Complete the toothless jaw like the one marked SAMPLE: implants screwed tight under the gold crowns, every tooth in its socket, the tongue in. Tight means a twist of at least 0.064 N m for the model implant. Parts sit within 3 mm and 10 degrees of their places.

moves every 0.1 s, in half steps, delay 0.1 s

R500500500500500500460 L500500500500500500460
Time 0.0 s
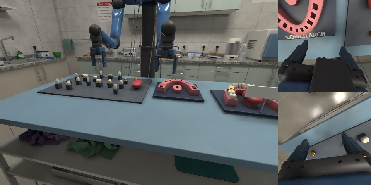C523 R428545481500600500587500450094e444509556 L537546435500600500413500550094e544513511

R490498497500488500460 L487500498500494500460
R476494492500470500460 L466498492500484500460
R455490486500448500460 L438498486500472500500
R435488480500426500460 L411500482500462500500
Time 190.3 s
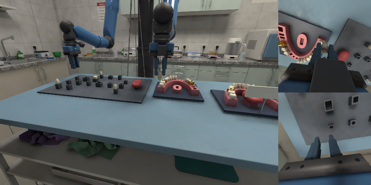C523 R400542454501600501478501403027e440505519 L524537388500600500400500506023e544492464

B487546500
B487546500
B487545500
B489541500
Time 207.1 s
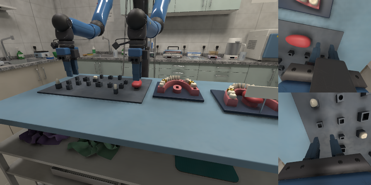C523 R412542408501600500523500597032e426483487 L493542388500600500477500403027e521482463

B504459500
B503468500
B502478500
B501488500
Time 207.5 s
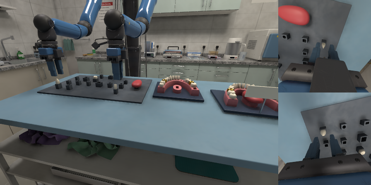C523 R393542411501600500523500597032e407483489 L474542391500600500477500403027e502482466

hold
hold
hold
hold
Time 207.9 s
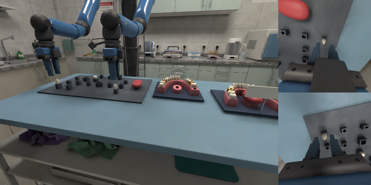C523 R391542411501600500523500597032e404483490 L472542391500600500477500403027e499482466

hold
hold
R501508498 L502510501
R508518496 L506522502
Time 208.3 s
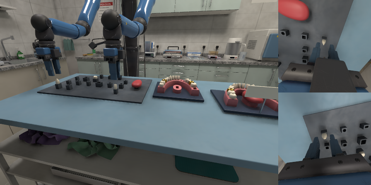C523 R390543411501600500523500597032e404483489 L472542391500600500477500403027e499482466

R510528497 L507532500
R506536499 L506538499
R503534500 L502536501
R500528500 L499530502
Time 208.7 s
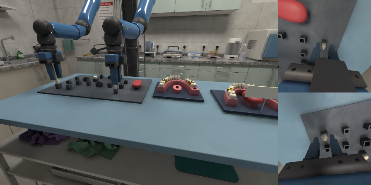C523 R392549410501600500523499597032e405482488 L473550391500600500477500403027e499482466

R497518500 L497520500
R497508500 L500510500
R500502500 L500504500
hold
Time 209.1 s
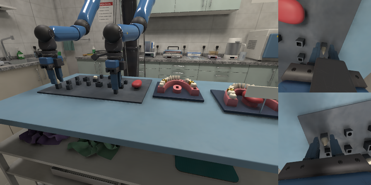C523 R392553410501600500523499597032e404482488 L473554391500600500477500403027e499481465

hold
R500500500500498500468 L500498500500500500473
hold
hold
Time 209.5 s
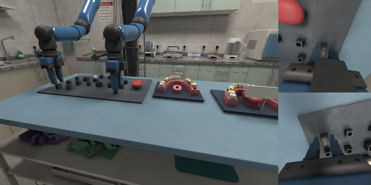C523 R392553410501600500522500597032e405481488 L473554391500600500477500403027e499481465

hold
hold
hold
hold
hold
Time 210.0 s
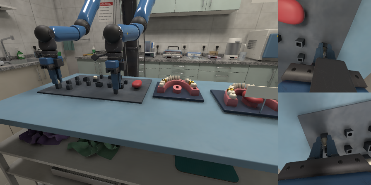C523 R392553410501600500522500597017e405481488 L473554391500600500477500403013e499481465

hold
L502500501
R504500501
L504498501
hold
L502500501
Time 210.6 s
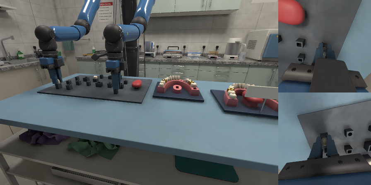C523 R392553410501600500523500597017e405482488 L473554391500600500477500403013e499481466

hold
R502498501 L502498501
R502488501499500502500 L502490501
R502476501 L503478500
R502464501 L503464500
R505454504500502500500 L506454502
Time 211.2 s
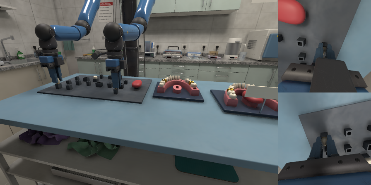C523 R392551410500600500523500597017e405483489 L473552391500600500477500403013e499482466

R522448511500508500500 L521450509500504500500
R543450520500514500500 L542450514501508498500
R570458533502522501500 L570458520501512498500
R595468544503530500500 L592468527500518500500
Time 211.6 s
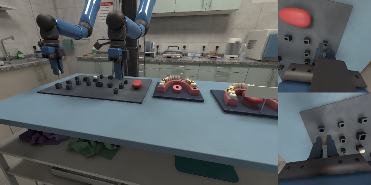C523 R397540412500600499528501596017e408486492 L478541393500600500474500403013e502485469

R611484552501536498500 L609484532500520500500
R618496557500540500500 L617496534501522498500
R621500559500540500500 L619500535501522498500
R620502556501538498500 L619500535501522498500
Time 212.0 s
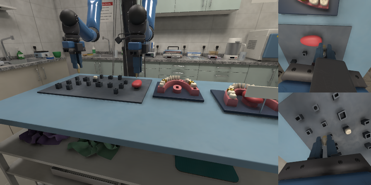C523 R420536423499600499552501585017e417493502 L501536399500600499460499408013e513493477

R619502555501540498500 L619500535501524498500
R616502556501540498500 L617500534501524498500
R610502553501536498500 L617500534500522500500
R598500547501532498500 L617500534500522500500
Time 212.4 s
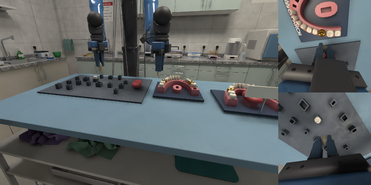C523 R449536437499600500578501563017e428498512 L530536407500600499442500418013e525498485

R573500533501524498500 L609500532501520498500
R547500521500516500500 L594500529501518498500
R523500510 L568500519501512498500
L543498513501508498500
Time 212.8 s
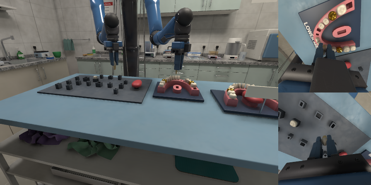C523 R463536443499600500586501550017e432498514 L551536413500600500432500427013e531498488

L521498506
hold
R499500502
hold
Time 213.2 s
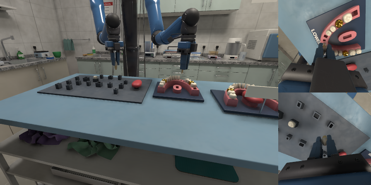C523 R464536443499600500587501550017e432498514 L557536415500600500429500429013e533498488

L502502501
L500508500
L498518499497500500500
L498526499
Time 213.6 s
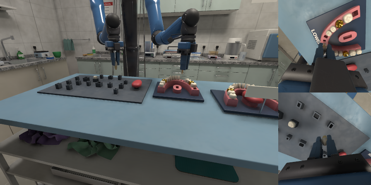C523 R464536443499600500587501550017e432498514 L558537415500600500429500429013e533498488

L500532500
L500530500500502500500
L500526500
L500518500500500500500
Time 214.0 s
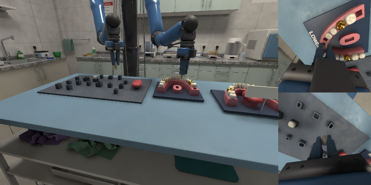C523 R464536443499600500587501550017e432498514 L557545415500600499429500430013e532499490

L500510500
hold
hold
hold
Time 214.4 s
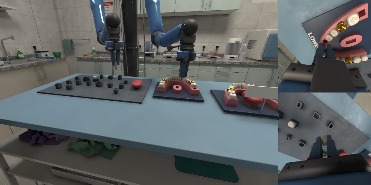C523 R464536443499600500587501550017e432498514 L557547415500600499429500430013e532499490

L500506503
L500514503
L500518500502500501500
L500518500502500501515
L500512500500500500508
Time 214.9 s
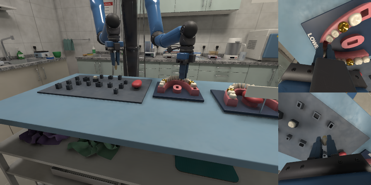C523 R464536443499600500587501550017e432498514 L557549415500600500429500430013e532499490

L500506500
hold
hold
hold
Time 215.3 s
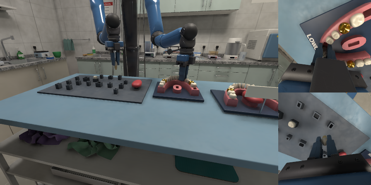C523 R464536443499600500587501550017e432498514 L557551415500600500429500430021e532499490

hold
hold
L499492502
L499482502
L500470500
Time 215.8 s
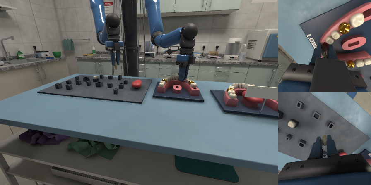C523 R464536443499600500587501550017e432498514 L557550415500600500429500430021e532499490

L500462500
L500464500
L497474500500502500540
L481486495500508500540
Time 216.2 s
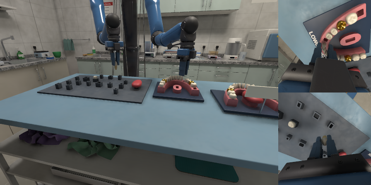C523 R464536443499600500587501550017e432498514 L557543415500600500429500430021e532499489

L457496490500516500540
R500500500 L426500484500528500540
L403500479500538500540
L389500474500544500528
